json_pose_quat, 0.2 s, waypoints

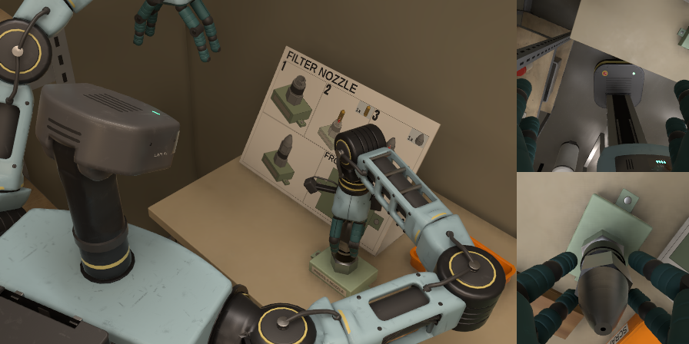R 483 -200 106, 0 0 -100, 99 13 0, 41, tips 18 -28 131, 19 29 131, -19 28 131, -19 -28 131. L 474 142 449, 0 0 -100, 0 -100 0, 112, tips 19 66 131, 19 -66 131, -19 -66 131, -19 66 131. Base. Camera -373 -413 992, 70 33 -64, 43 -90 0
{"right": {"position": [0.483, -0.200, 0.106], "rotation": [0.001, -0.661, -0.750, -0.001], "gripper": 0.041, "thumb": [0.018, -0.028, 0.131], "index": [0.019, 0.029, 0.131], "middle": [-0.019, 0.028, 0.131], "ring": [-0.019, -0.028, 0.131]}, "left": {"position": [0.474, 0.142, 0.449], "rotation": [0.000, -1.000, -0.001, 0.001], "gripper": 0.112, "thumb": [0.019, 0.066, 0.131], "index": [0.019, -0.066, 0.131], "middle": [-0.019, -0.066, 0.131], "ring": [-0.019, 0.066, 0.131]}, "base": [0.000, 0.000, 0.000]}

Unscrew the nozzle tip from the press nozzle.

{"right": {"position": [0.484, -0.200, 0.105], "rotation": [-0.003, -0.854, -0.520, 0.000], "gripper": 0.040, "thumb": [0.018, -0.029, 0.131], "ring": [-0.019, -0.029, 0.131]}, "left": {"position": [0.474, 0.141, 0.449]}}
